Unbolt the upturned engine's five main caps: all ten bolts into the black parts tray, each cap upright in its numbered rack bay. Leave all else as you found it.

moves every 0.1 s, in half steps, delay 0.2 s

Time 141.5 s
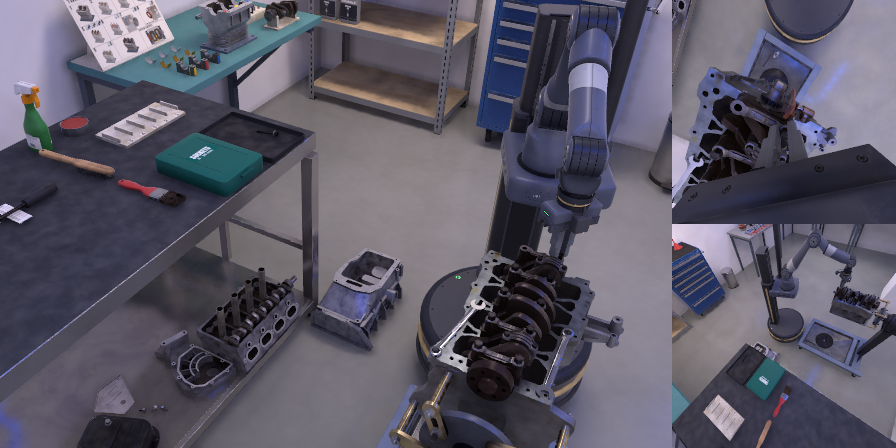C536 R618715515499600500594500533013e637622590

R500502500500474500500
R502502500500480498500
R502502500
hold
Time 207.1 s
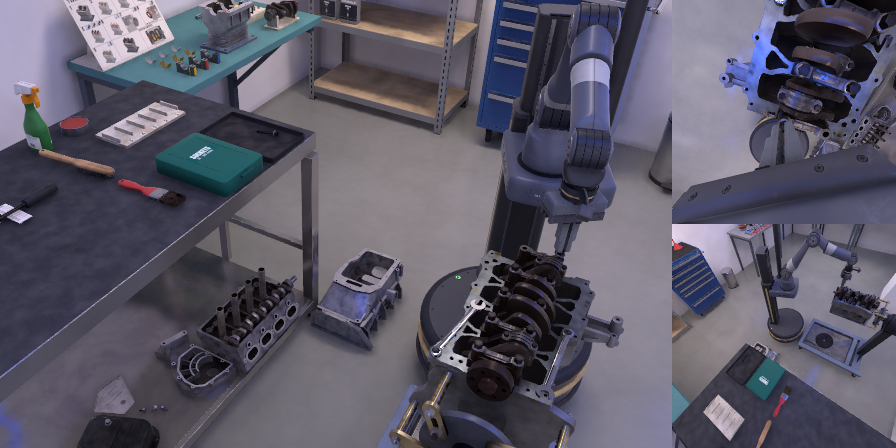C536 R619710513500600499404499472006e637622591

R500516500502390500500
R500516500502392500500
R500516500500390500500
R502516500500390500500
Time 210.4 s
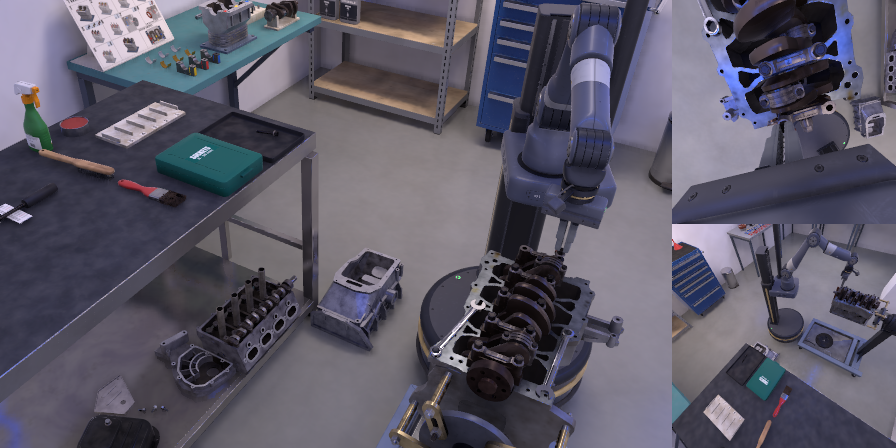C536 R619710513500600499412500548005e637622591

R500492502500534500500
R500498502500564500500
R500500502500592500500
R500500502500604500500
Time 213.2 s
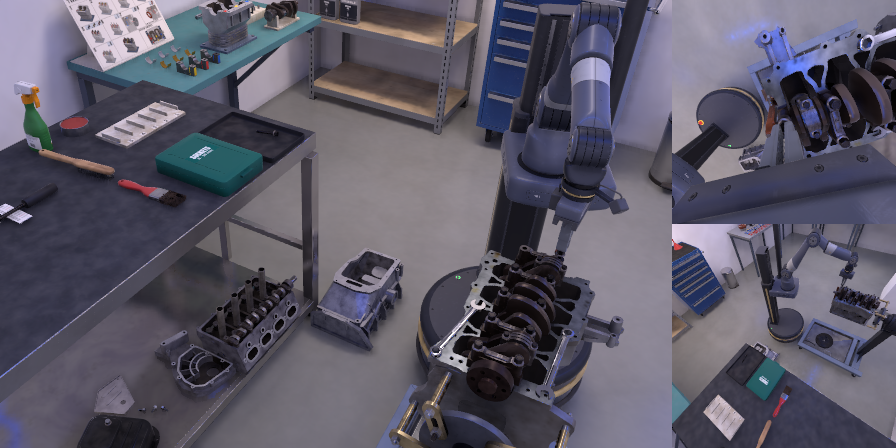C536 R619709513500600500424500435006e637622591

R499500504498602500500
R500504502498562500500
R500508502500522500500
R500514502
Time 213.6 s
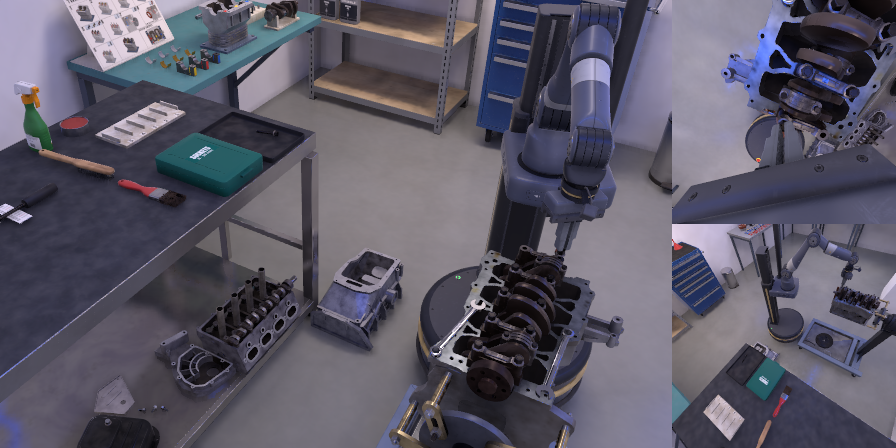C536 R619709513500600499400500494006e637622591

R500516502
R500518502
hold
hold
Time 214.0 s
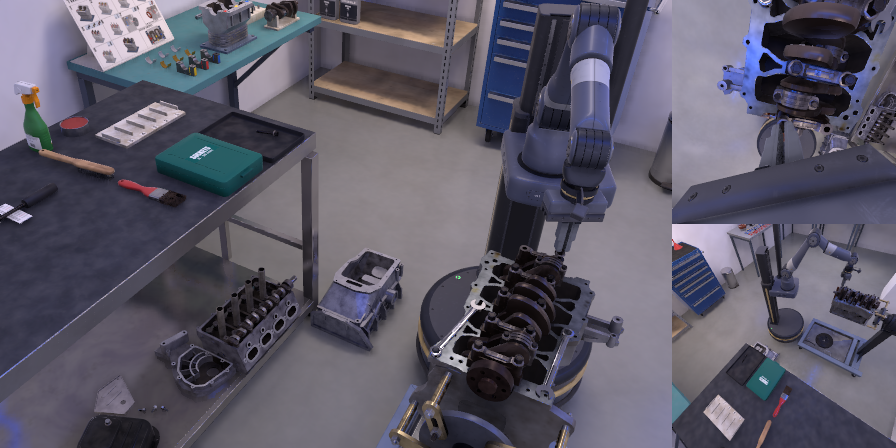C536 R618710513500600499400500498006e637622591

R502518502502484500500
R502518502502464500500
R502518502500432500500
R500518502500406500500
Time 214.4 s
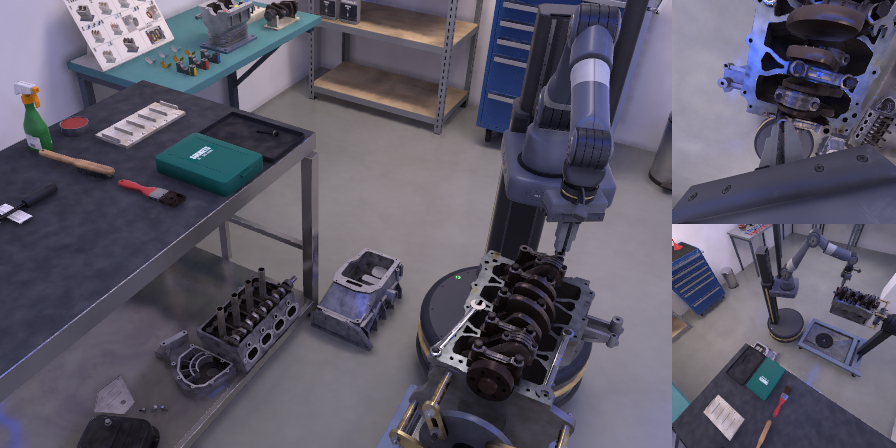C536 R618710513499600499402499480006e637622591

R500518502502394500500
R502518502502390500500
R502516502502388500500
R502516502502390500500
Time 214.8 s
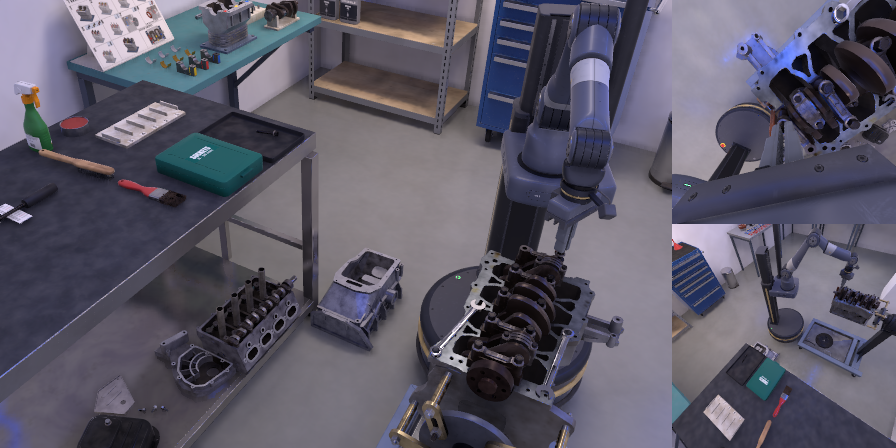C536 R618710513500600499436499423005e637622591

R502516502502390500500
R501516504502390500500
R501516504502390500500
R501516504502388500500
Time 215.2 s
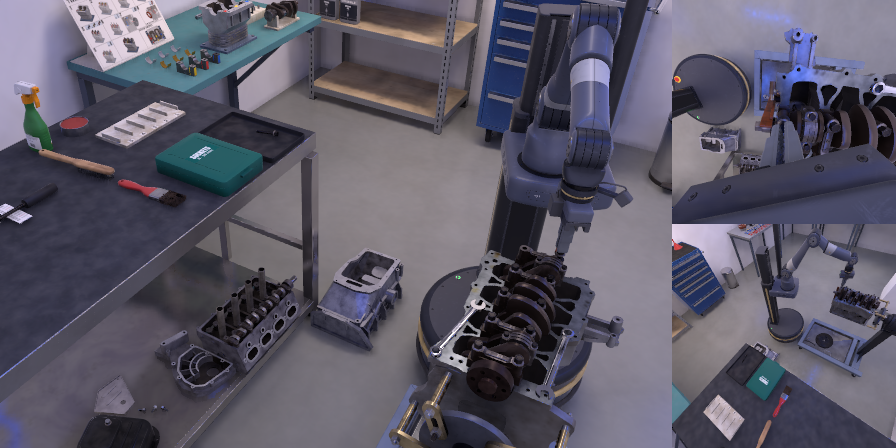C536 R618709513499600499520499402005e637622591

R501516504502390500500
R501516504502392500500
R501516504502392500500
R501516506502392500500
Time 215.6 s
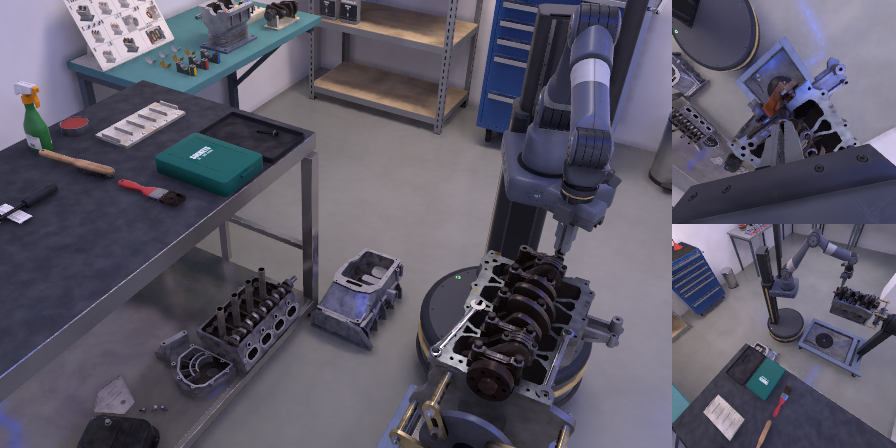C536 R619709513499600499579500439005e637622591

R501516504502390500500
R499516504504388501500
R499516504504390501500
R499516504502390500500
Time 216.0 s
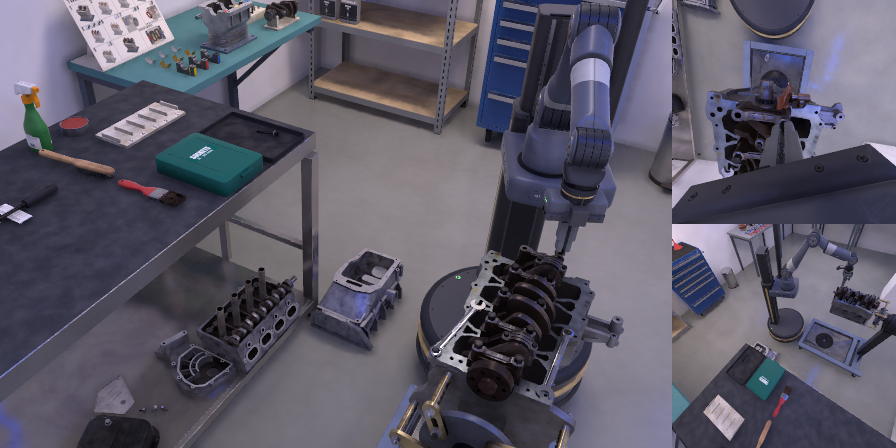C536 R619709513500600499599500514005e637622591

R499516504502390500500
R499516506502390500500
R499516506502392500500
R499516506502390500500
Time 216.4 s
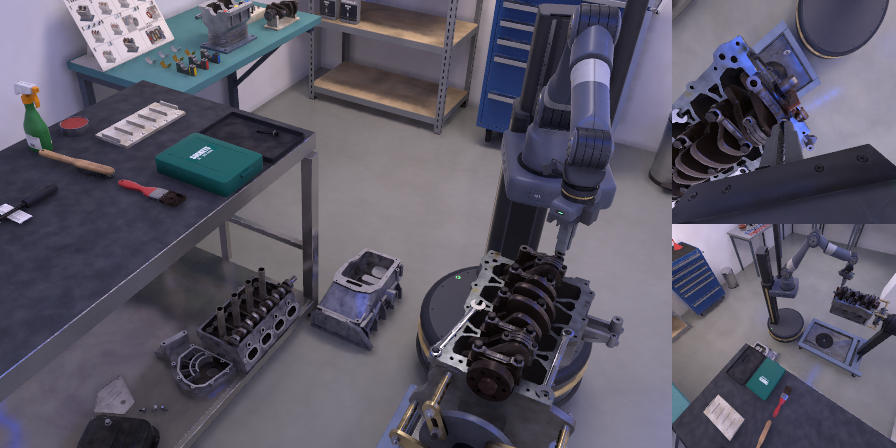C536 R619709513500600499559501581005e637622591

R499516504502390500500
R499516504500392500500
R499516504500390500500
R497516504502392500500
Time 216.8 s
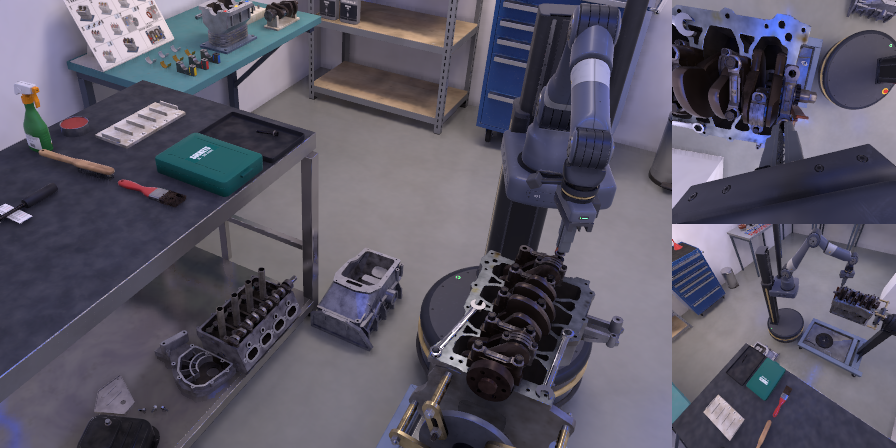C536 R619709513500600499482501598005e637622591

R498516502502392502500
R500516502500396500500
R500516502500434500500
hold
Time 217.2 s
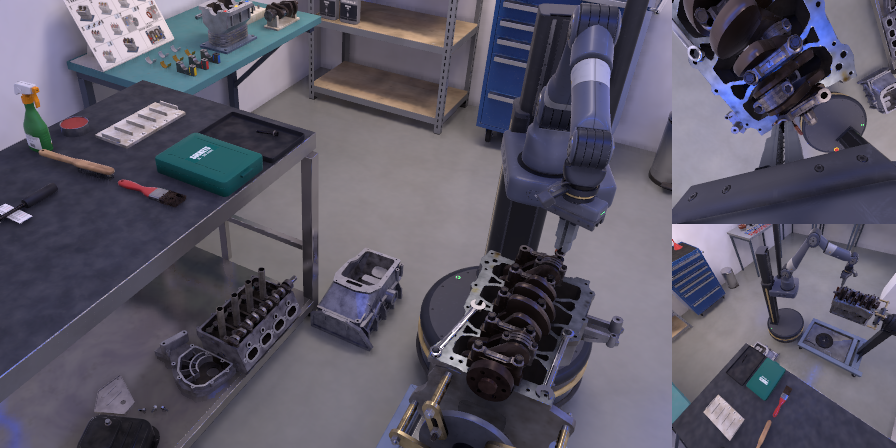C536 R619709513500600499418500557005e637622591

hold
hold
R500504502
R498494502502502500500
R498490502500514500500
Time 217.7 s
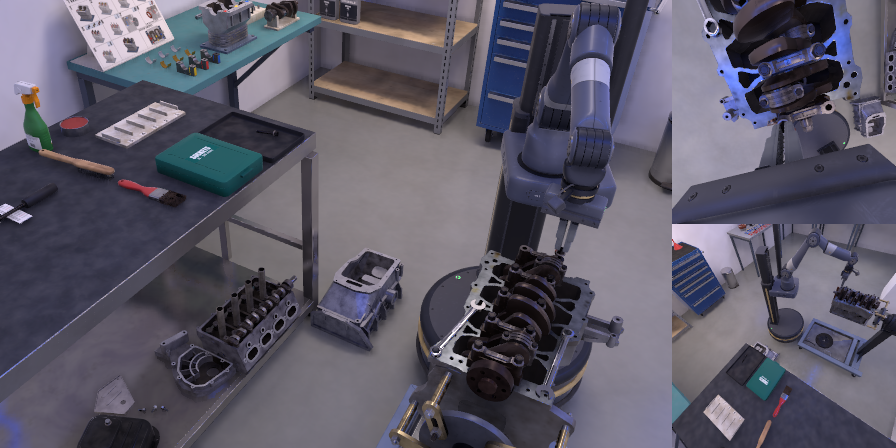C536 R619709513500600499413500549005e637622591

R500492502500532500500
R499498504500564500500
R500500502500592500500
R500498502498606500500
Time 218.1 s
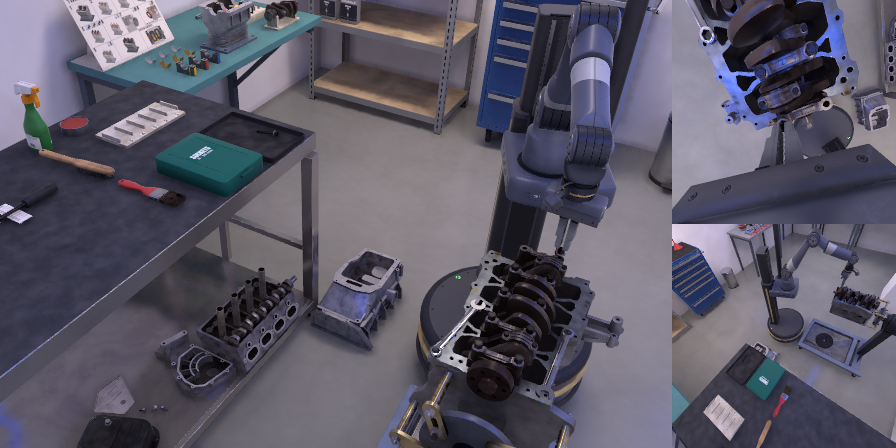C536 R619708513500600500422500563006e637622591

R502498502498608500500
R502498502500608500500
R500498502500608498500
R500498502500608500500
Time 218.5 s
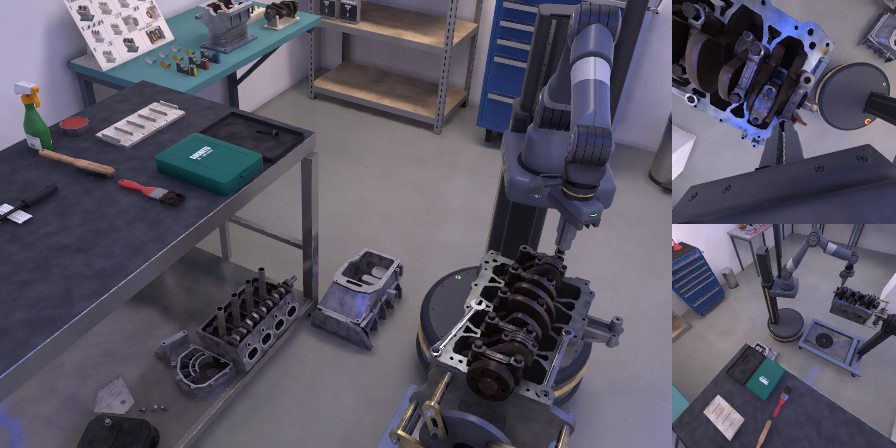C536 R619708513500600500489500599006e638621591

R500498502500606500500
R500500500500606500500
R498500502500608500500
R500500502500608500500
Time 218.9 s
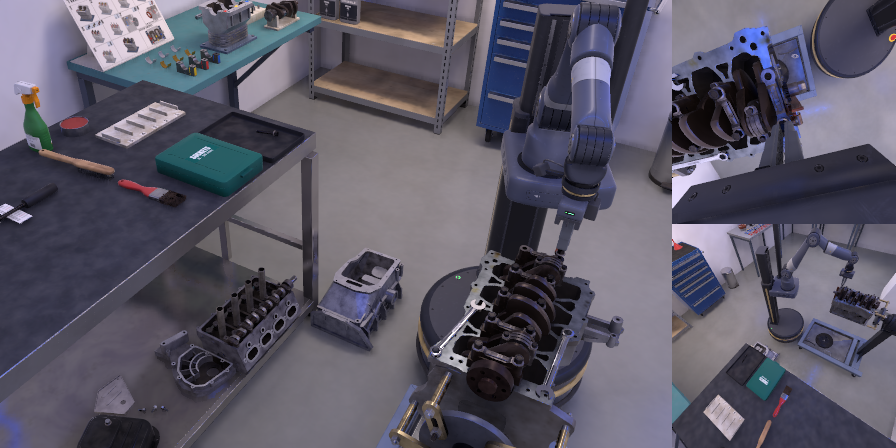C536 R619708513500600500564500577006e638621591

R500500502498606500500
R500500502498606500500
R500498502500608498500
R500498502500608498500
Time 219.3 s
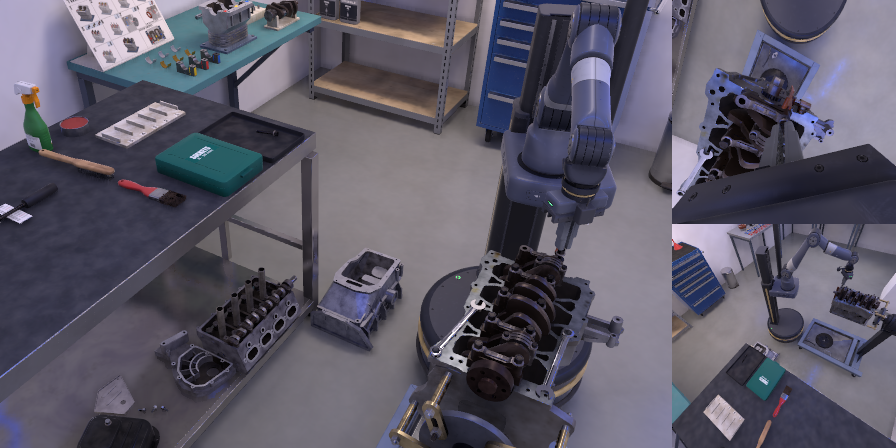C536 R619708513500600500600501507006e638621591

R500500502500608500500
R500500502500608500500
R500498502500608500500
R499498504500608500500
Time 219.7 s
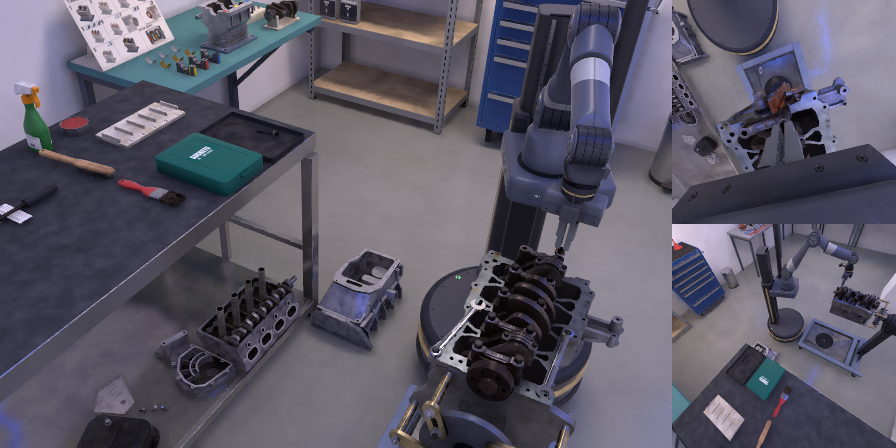C536 R619708513500600500575500433006e637622591

R500498502498608500500
R500500502498608500500
R500500502500606500500
R500498502500608500500
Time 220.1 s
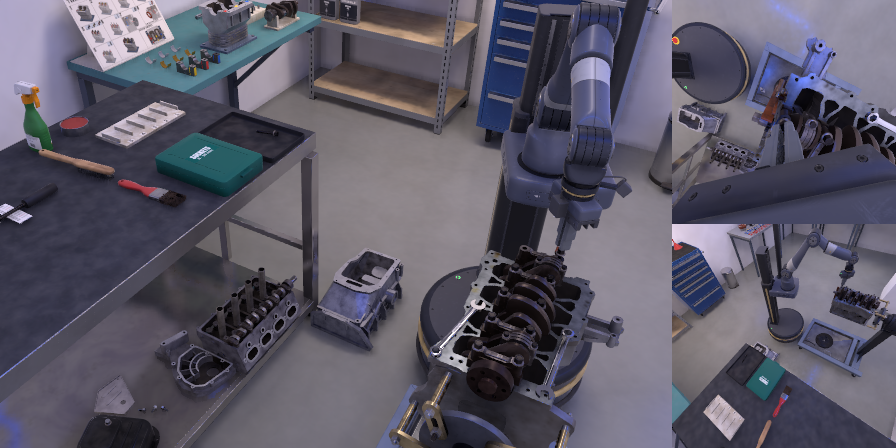C536 R619708513500600499504499400006e638621591

R500498502500608500500
R500498502500606500500
R500500502500606500500
R500500502498608500500
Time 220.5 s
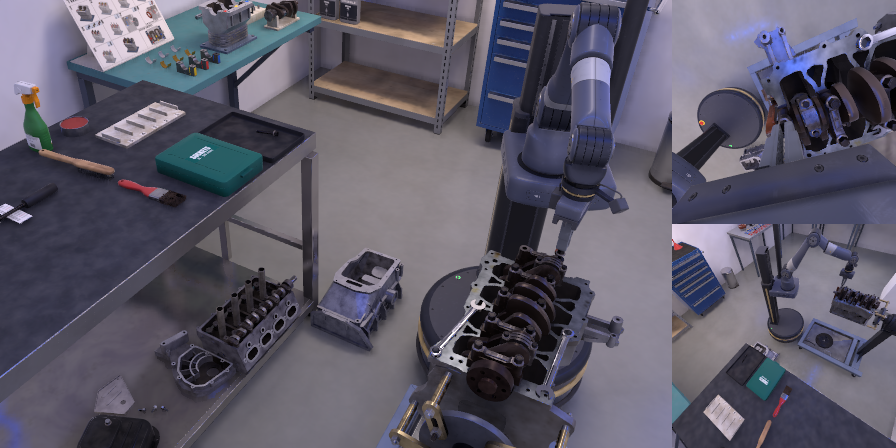C536 R619708513500600500431500428006e638622591

R500500502498600500500
R499502504500562500500
R500508502500522500500
R500514502
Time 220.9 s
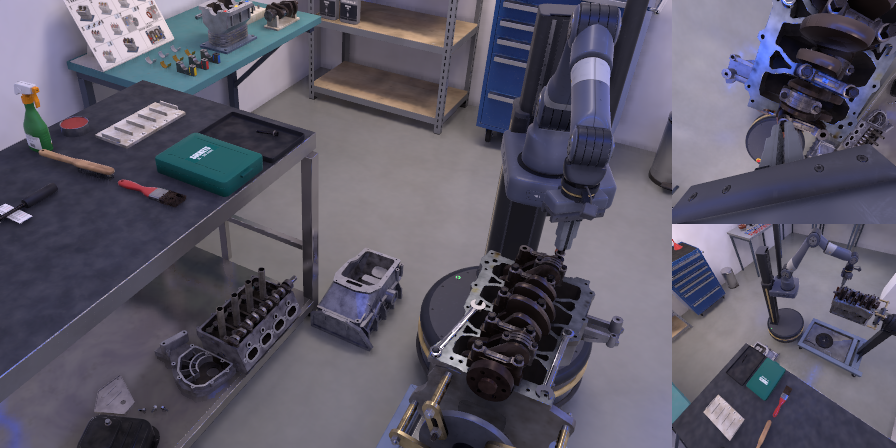C536 R619708513500600500400500494006e637622591

R500516502
hold
hold
R500516502502484500500
